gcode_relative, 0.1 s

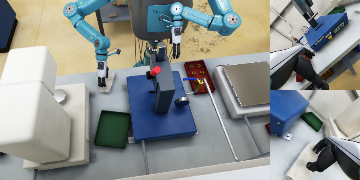R 448 -392 909, 0 0 -100, 95 -32 0, 44, tips 15 17 124, 21 76 125, 4 77 125. L 325 30 974, 0 0 -100, -100 0 0, 96, tips 15 12 123, 21 -106 124, 4 -106 125. Camera 1044 -277 1776, -51 5 -86, 13 99 -2

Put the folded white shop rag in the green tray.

T1 G91 G1 X0.0 Y-0.2 Z-5.1 A0.0 B0.0 C0.0 S44.3
